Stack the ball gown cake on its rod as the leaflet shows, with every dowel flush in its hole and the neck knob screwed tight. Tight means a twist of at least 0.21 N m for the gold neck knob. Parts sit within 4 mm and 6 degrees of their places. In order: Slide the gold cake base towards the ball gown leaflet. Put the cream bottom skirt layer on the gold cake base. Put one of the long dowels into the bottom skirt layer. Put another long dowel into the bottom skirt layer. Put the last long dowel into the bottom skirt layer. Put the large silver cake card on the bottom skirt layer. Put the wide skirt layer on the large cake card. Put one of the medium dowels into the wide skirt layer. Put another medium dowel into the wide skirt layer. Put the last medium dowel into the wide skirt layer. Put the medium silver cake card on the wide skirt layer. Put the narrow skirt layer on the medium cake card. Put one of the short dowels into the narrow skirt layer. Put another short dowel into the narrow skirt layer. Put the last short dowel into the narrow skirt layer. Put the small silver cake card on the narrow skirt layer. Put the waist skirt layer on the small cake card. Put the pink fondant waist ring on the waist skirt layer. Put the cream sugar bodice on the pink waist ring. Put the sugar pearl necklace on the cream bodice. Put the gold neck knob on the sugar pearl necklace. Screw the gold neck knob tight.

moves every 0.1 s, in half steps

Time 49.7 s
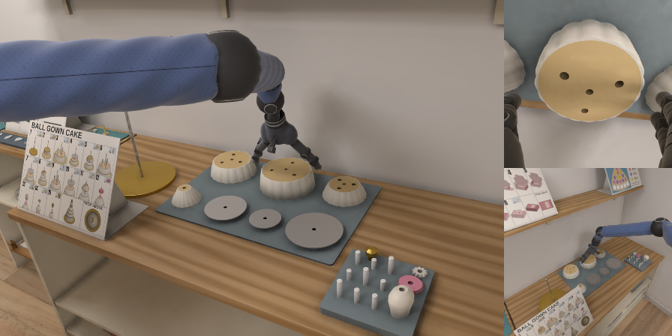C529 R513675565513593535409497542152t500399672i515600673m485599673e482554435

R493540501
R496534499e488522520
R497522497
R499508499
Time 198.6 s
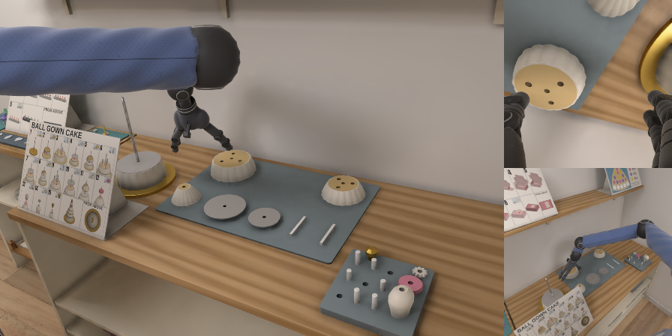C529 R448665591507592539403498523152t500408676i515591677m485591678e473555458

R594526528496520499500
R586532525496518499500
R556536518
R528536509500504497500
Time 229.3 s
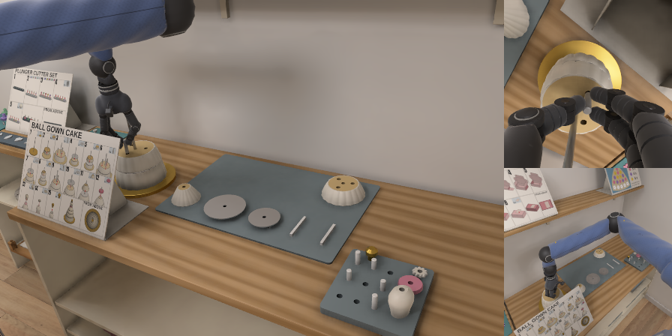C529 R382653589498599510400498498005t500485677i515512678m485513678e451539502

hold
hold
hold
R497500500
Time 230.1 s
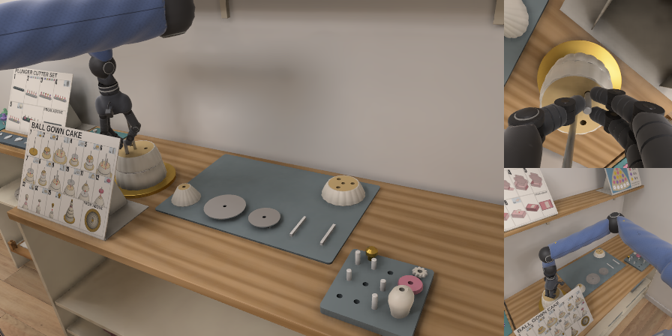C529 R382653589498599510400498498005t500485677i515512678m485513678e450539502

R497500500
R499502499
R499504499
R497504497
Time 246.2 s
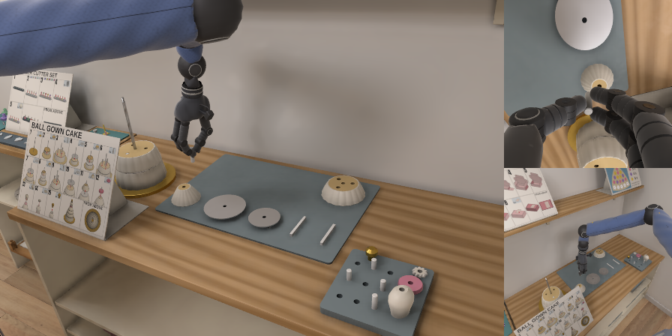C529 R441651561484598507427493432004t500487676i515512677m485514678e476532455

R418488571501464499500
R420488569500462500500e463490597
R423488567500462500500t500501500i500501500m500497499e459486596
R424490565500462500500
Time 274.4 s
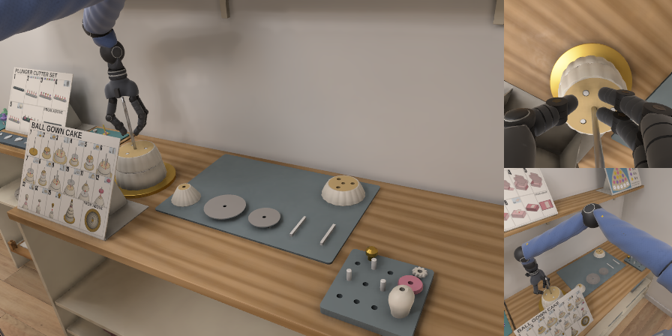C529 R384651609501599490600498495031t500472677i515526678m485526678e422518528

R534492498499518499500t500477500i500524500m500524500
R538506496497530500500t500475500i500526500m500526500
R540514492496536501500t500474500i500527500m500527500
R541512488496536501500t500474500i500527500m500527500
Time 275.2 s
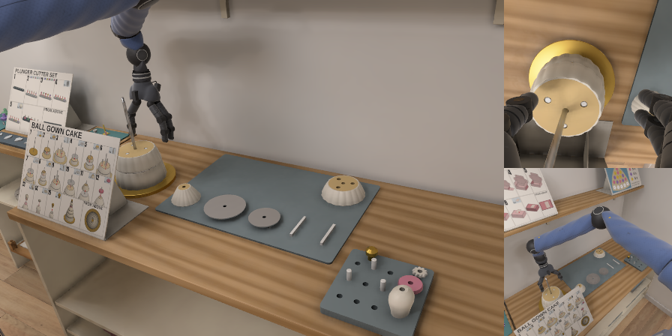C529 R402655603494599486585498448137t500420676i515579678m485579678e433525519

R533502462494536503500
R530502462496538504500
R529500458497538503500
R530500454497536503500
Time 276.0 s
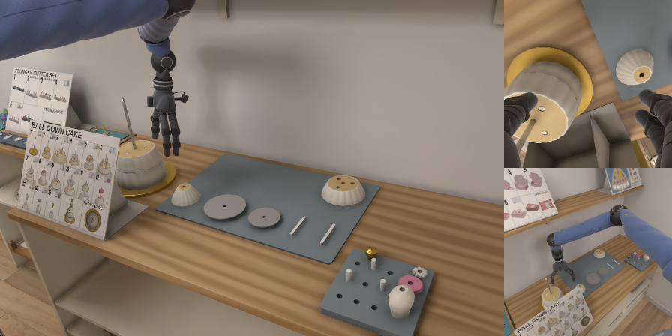C529 R415656586482598487547497412138t500419676i515579678m485579678e453529499

R528502457499536504500
R530508457497536506500
R533502462499538504500
R530506462499536504500
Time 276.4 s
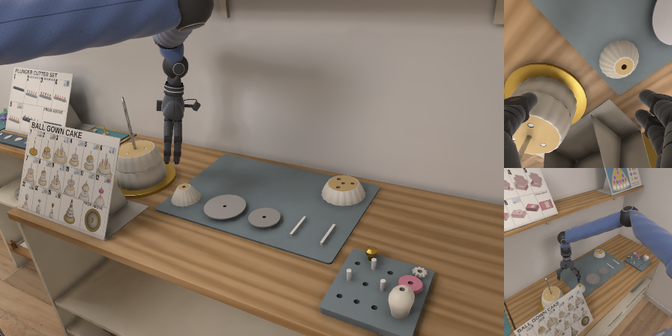C529 R423658576476597493518497402138t500419676i515579678m485579678e462532485

R529506464500536506500
R530508465500538506500
R530510465499538504500
R530510468500536506500
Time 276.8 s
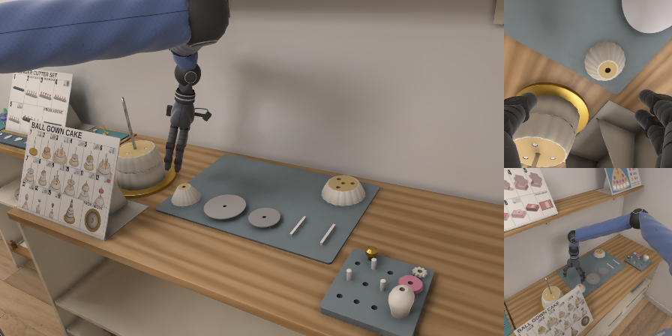C529 R430660569471596499490496401138t500419676i515579678m485579678e470538471

R530508468501536504500e527534430
R532510467501536504500
R532510467501538504500
R532508469501538504500
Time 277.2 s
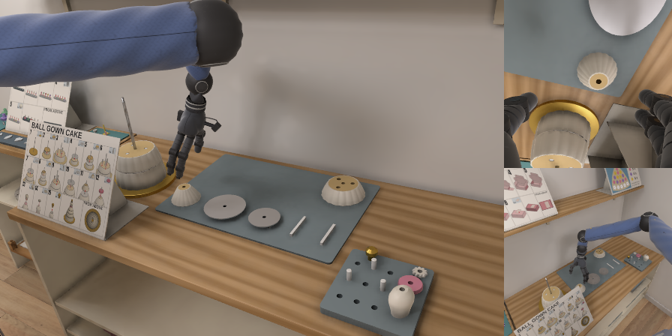C529 R437663563470595509463496407138t500419676i515579678m485579678e475544455

R529514467501536504500
R529512469503536506500
R529510469503536506500
R530512468504538504500
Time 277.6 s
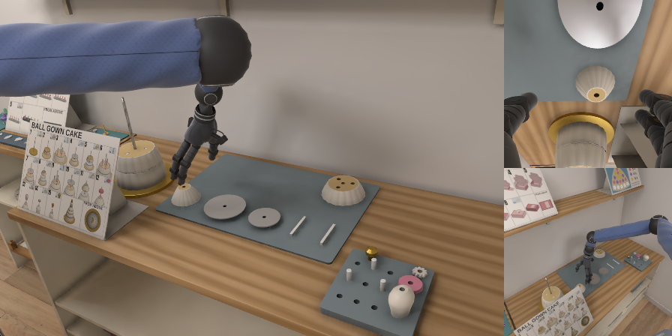C529 R444666556470594518439496421138t500419676i515579678m485579678e479548440

R530512468503538503500
R527512468503538503500
R525512471504536504500
R525514471506536503500
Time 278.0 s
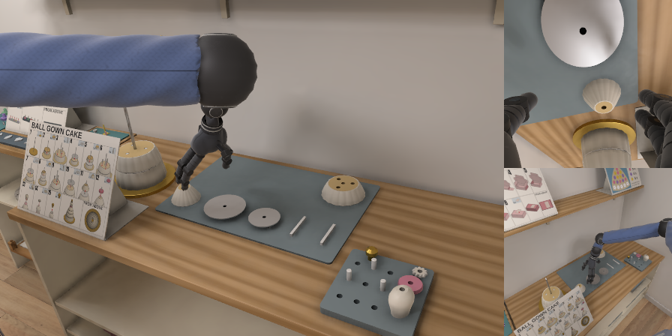C529 R451669550474592528420495441138t500419676i515579678m485579678e480552426

R526514472504536501500e502510442
R526514472504538501500
R523514475506538503500
R523516475506538503500
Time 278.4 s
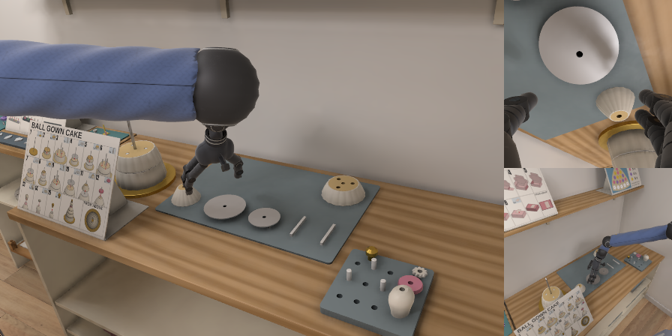C529 R457673544482591537406495466138t500419676i515579678m485579678e481555413

R526522472504532501500
R527530471503528500500
R523536478503516500500
R513538485
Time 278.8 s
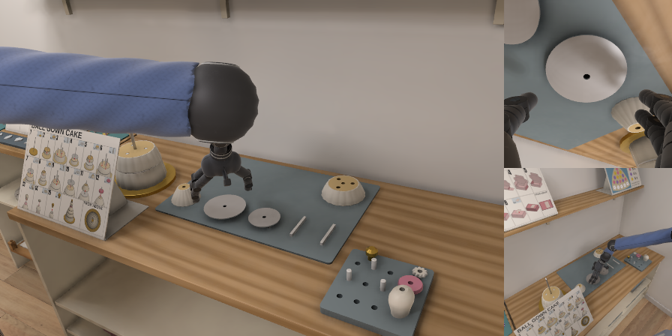C529 R463680540487590541402495481138t500419676i515579678m485579678e480558406

R506524492
hold
hold
hold
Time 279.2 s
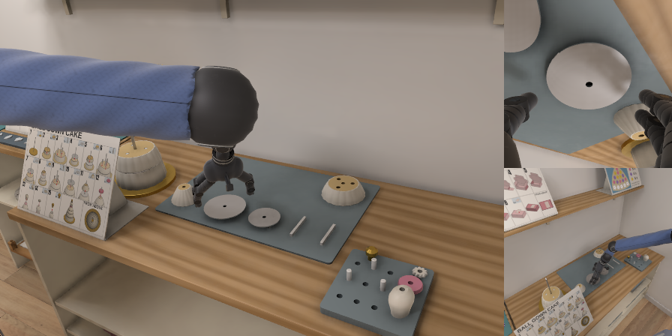C529 R464683539487590541402495481138t500419676i515579678m485579678e480559405

hold
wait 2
R496496501
hold
hold
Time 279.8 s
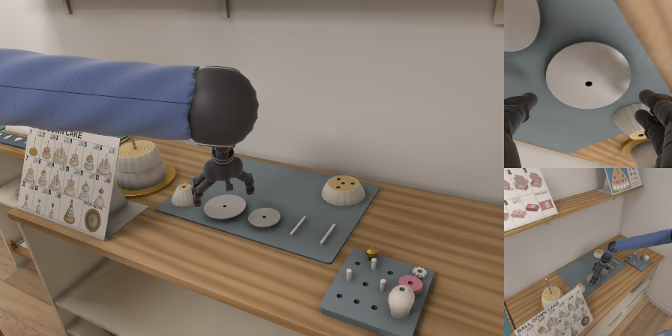C529 R463683539487590541402495481138t500419676i515579678m485579678e480559405

hold
R496516499
R496536499e497516511
R496538499500502500500e497516514
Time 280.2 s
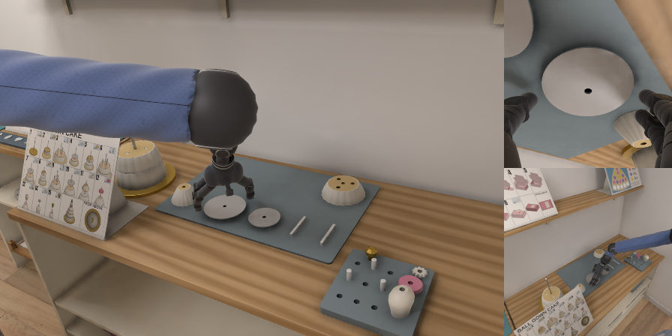C529 R463688539487590541402495481138t500419676i515579678m485579678e479561406

R497526500e498510510
R496510499
hold
R497498500
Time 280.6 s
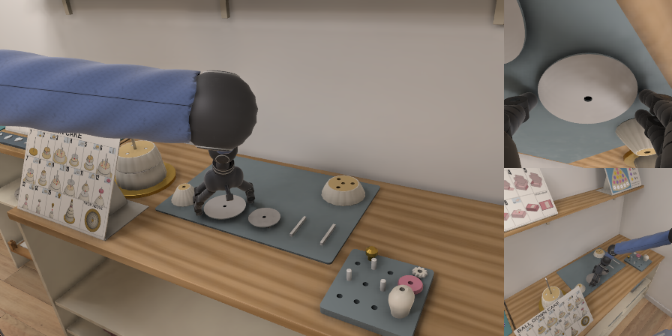C529 R463690539488590541402495482138t500419676i515579678m485579678e479562407

R497498500
hold
Rt500508500i500494500m500495500
hold
Ri500495500m500495500
Rt500509502i500493501m500493501
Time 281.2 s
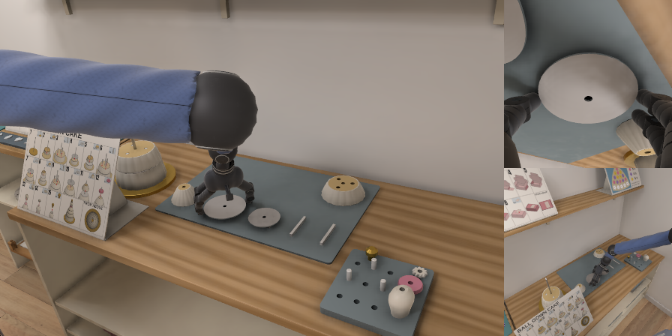C529 R463690539488590541402495482128t500424676i515574678m485574678e479562407

Rt500522503i500482502m500483502
Rt500533502i500474502m500476502
Rt500527501i500477502m500484501
Rt500522501i500478502m500493500
Rt500514501i500484502m500498500
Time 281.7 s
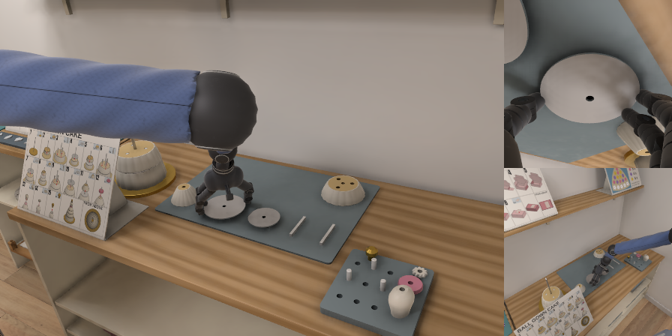C529 R463690539488590541402496482115t500429677i515574678m485560680e479562407

Rt500507500i500489501m500504499
R496498499t500500499i500494501m500509499
R496490499t500499500i500495501m500510499
R497478500m500507499
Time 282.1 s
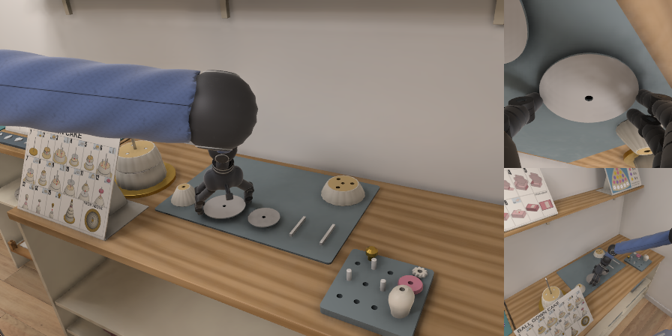C529 R463689539488590541402495482123t500426676i515574678m485568679e479561407

R497462500
R497452500t500502500
R497452500
R497462500
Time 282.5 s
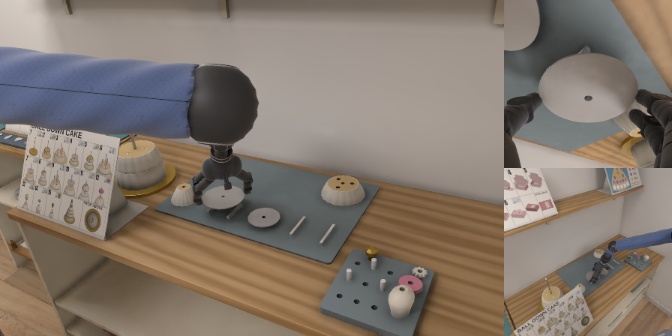C529 R463680539488590541402495482124t500425676i515573678m485570678e480558405

R497480500
hold
hold
hold
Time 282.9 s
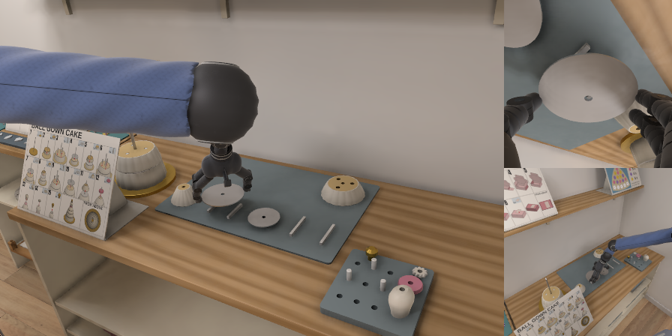C529 R463679539488590541402495482124t500425676i515573678m485570678e480557404

R493466501
R486432508
R471410519e504472507
R458408532e505472520
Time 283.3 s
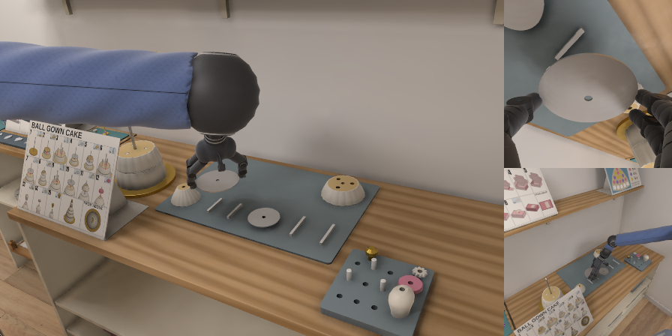C529 R459665542488590541402495482124t500425676i515573678m485570678e480554404

R447410540e505474534
R441414546500498500500e505476540
R440418550e503478550
R436422551e503478552
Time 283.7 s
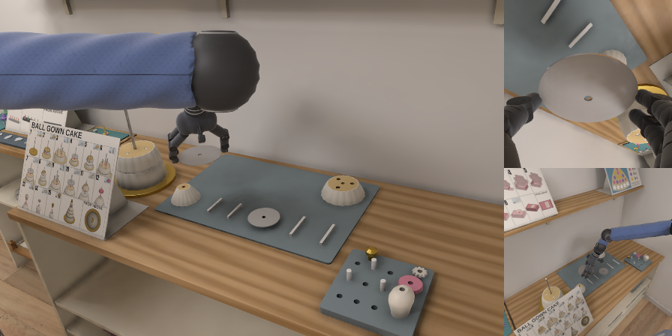C529 R447648552488590541402495481124t500425676i515573678m485570678e481548412

R433424551500500500500
R431426550
R431428553
R430430554
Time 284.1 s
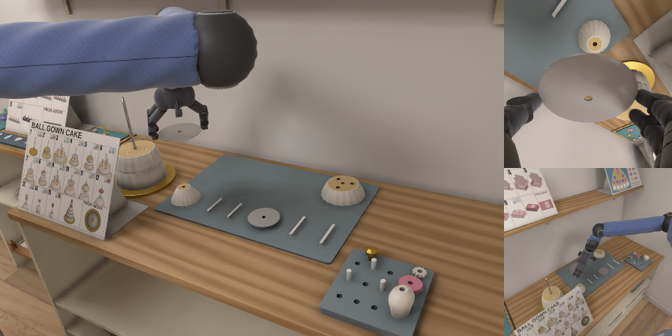C529 R435635561488590542402496482124t500425676i515573678m485570678e481543425

R430432554e493476573
R430432554e492472572
R428434555e489470575
R426436555e486472578
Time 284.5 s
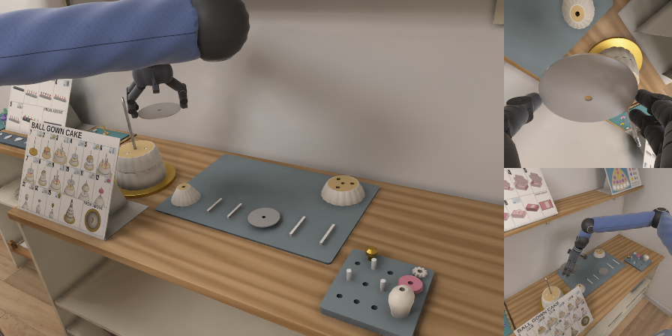C529 R421621573488590542402495482124t500425676i515573678m485570678e479537442

R424440557501500499500e483476580
R421446560
R417458561
R414474561e467488590
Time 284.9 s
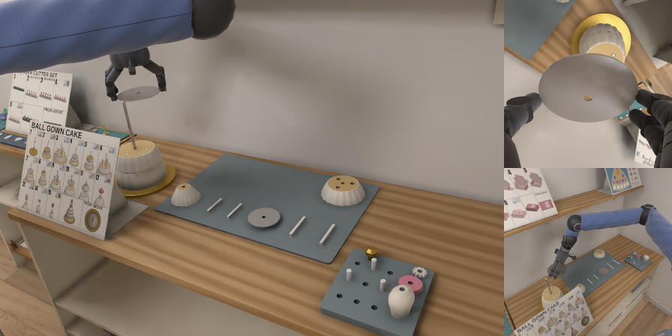C529 R402610588488590542402496482124t500425676i515573678m485570678e473532462

R420490561e468490582
R426504555
R441510540
R460510525
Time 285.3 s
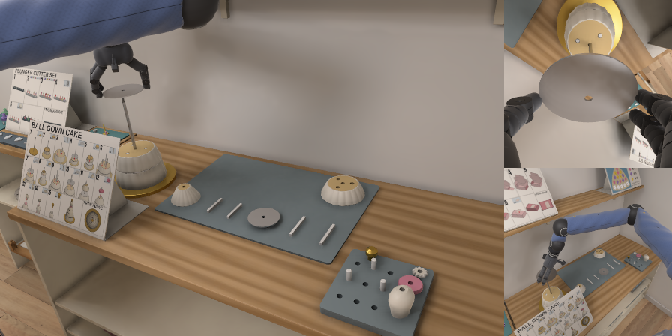C529 R389611599489590542402496482124t500425676i515573678m485570678e466531479

R480506511
hold
hold
R496508501
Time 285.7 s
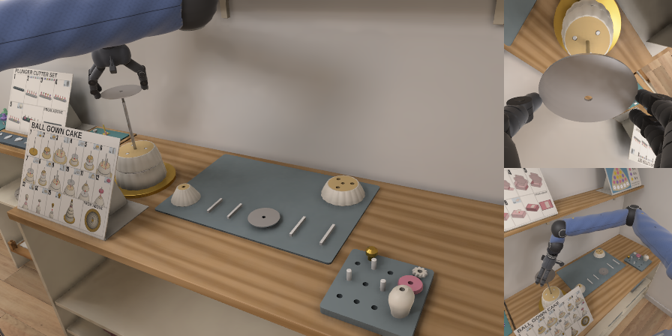C529 R387611599488590542402496482124t500425676i515573678m485570678e465532481

R494518503
R494516503
R496508499
R497506497
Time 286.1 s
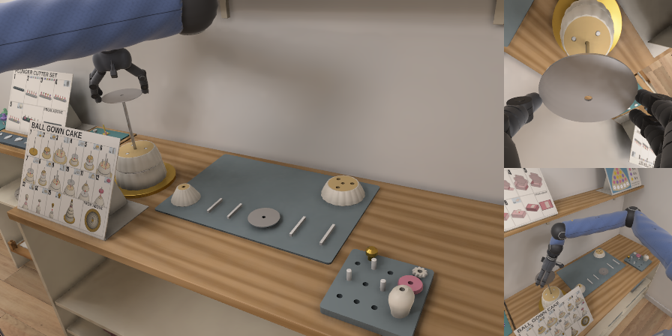C529 R387615600488590542402496482124t500425676i515573678m485570678e465534481

R497506497
R496506499
R496506499
hold
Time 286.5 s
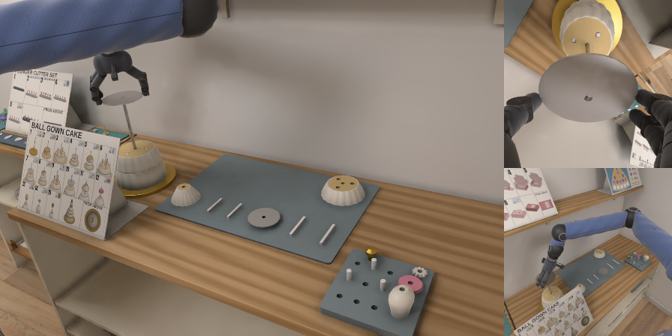C529 R387617600488590542402496482124t500425676i515573678m485570678e465535481

R497500500
hold
hold
R496506499
R496516499
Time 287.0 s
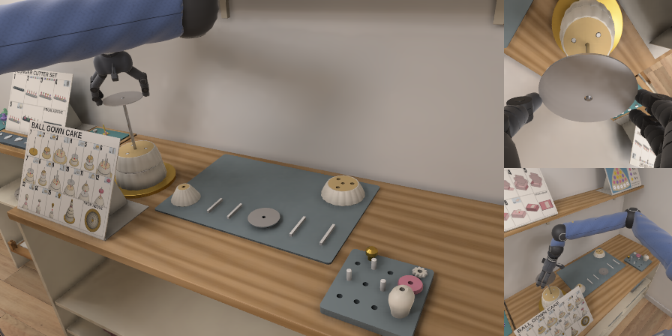C529 R387618600488590542402496482124t500425676i515573678m485570678e465536481

R497520500
R497518500
R496512499
hold
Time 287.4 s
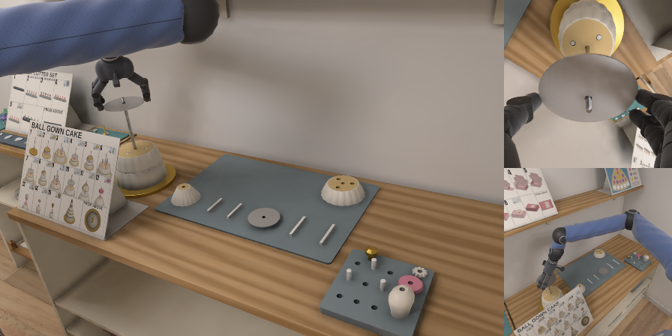C529 R387622600488590542402496482124t500425676i515573678m485570678e465538481

hold
hold
hold
R497518500e506510494
R497540500e501522496
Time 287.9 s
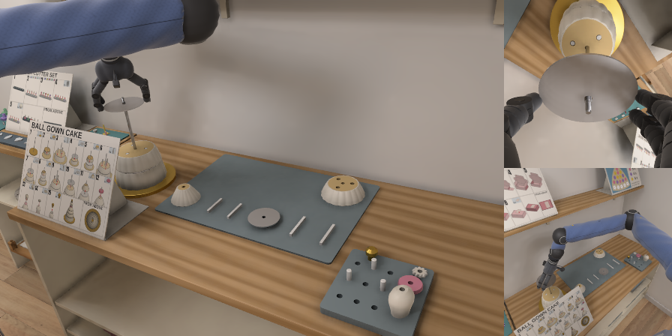C529 R387624600488590542402496482124t500425676i515573678m485570678e465539481

R497560500e501536496
R497568500
R496582499
R497574500
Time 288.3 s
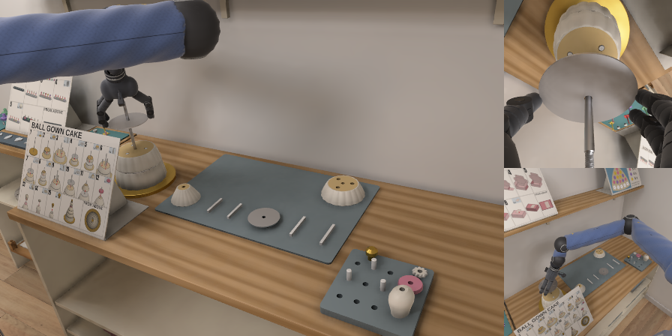C529 R387637600488590542402496482124t500425676i515573678m485570678e464547481

R496576499
R496574499
R496566499e497542491
R496552499e497530494
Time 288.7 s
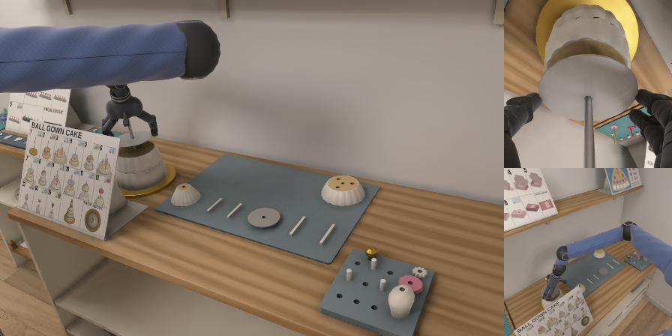C529 R387654600488590542402496481124t500425676i515573678m485570678e463558481

R497536500e499520496
R497526497
R497510497
R497500500
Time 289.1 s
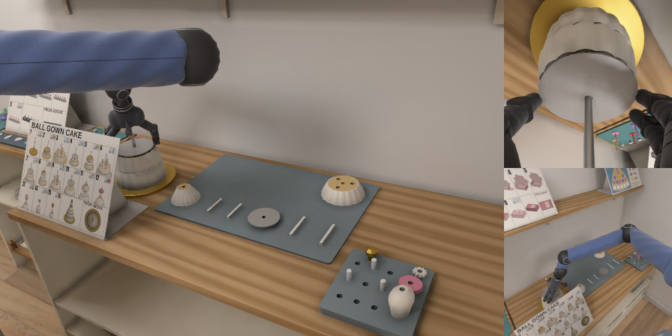C529 R387662600488590542402496481124t500425676i515573678m485570678e462561481

hold
hold
Ri500497500
Rt500501500i500499500
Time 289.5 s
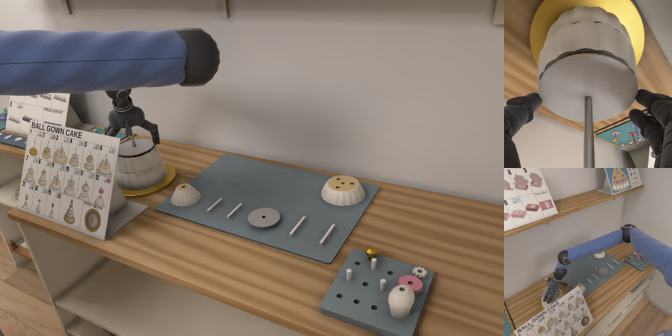C529 R387662600488590542402496482124t500425676i515573678m485570678e462561481

Rt500499500i500501500m500501500
Rt500498500i500502500m500503500
Rt500496500i500503500m500504500
Rt500493500i500507500m500509500
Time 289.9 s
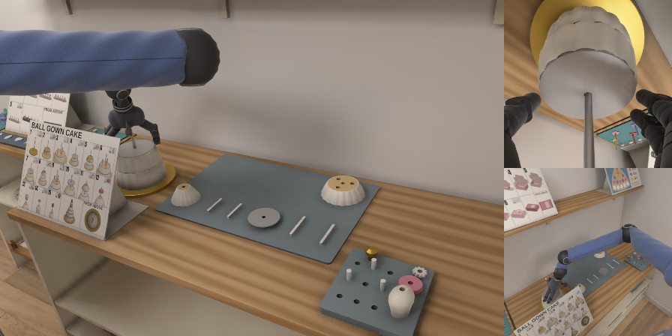C529 R387662600488590542402496481127t500424676i515575678m485572678e462560481

Rt500492500i500507500m500510500
hold
hold
hold
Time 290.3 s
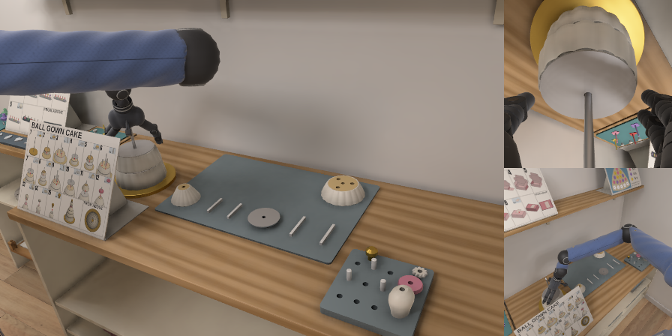C529 R387662600488590542402496481145t500415676i515583678m485583678e462560481

Rt500501501
hold
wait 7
R496488499
R496478499
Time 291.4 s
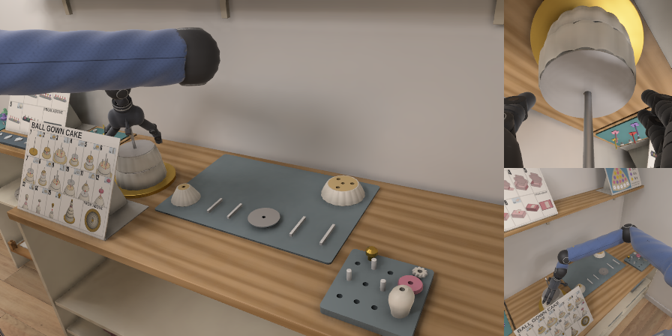C529 R387660600488590542402496481144t500416677i515583678m485583678e462560481

R497472500
R499474499
R499482499500500500500
hold
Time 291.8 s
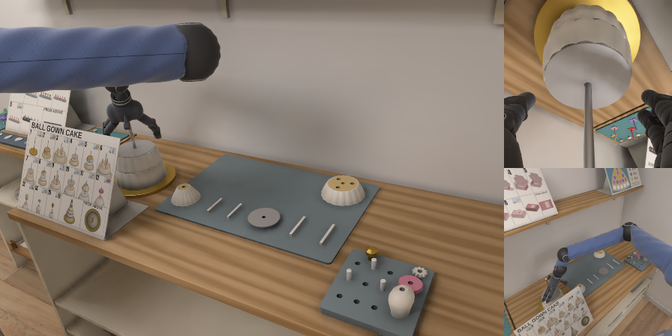C529 R387656600488590542402496481144t500416677i515583678m485583678e463558480

hold
hold
R507482487t500504500i500494501m500496500
R524468474500502500500
R552470456500506500500t500504499i500495500m500496499
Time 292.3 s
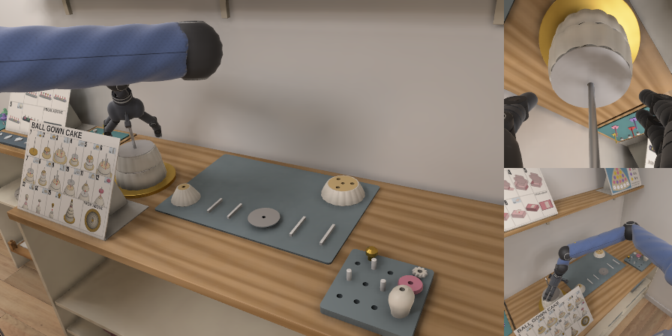C529 R388654598488590543402496482139t500418677i515580678m485580678e465556477

R572482445499510499500i500497500m500496500e535482430
R584492443499510499500t500502500m500497500
R591498448499510499500t500501501i500498501m500497501
R593504452497510500500t500509502i500491501m500492501
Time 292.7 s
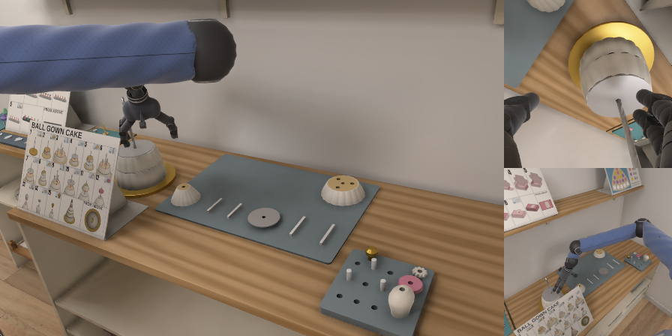C529 R408651586492590543401497489131t500422677i515575678m485576678e473553461

R594504459497510500500t500502500i500499500m500498500e522490431
R597506465499510499500t500508501i500495501m500494501
R598506466499508499500t500496499i500505499m500504499
R600508465499508499500
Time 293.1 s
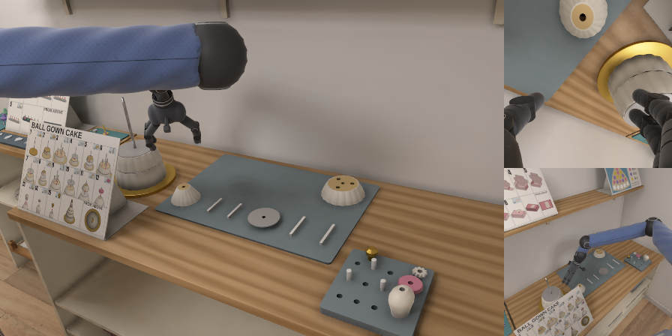C529 R429653578495591542400496496121t500428678i515571679m485571679e477552446

R601508466499508499500
R598508469499508499500e509496449
R599508470499510499500e508492456
R601508472499510499500e506496458
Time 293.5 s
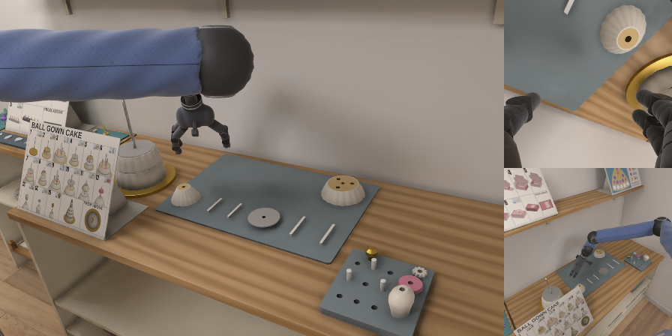C529 R451655571498591541400497502130t500423677i515575678m485575678e480551434

R599510470499508499500e505498462
R599510470500508497500
R601510472499508496500
R601512472499508499500
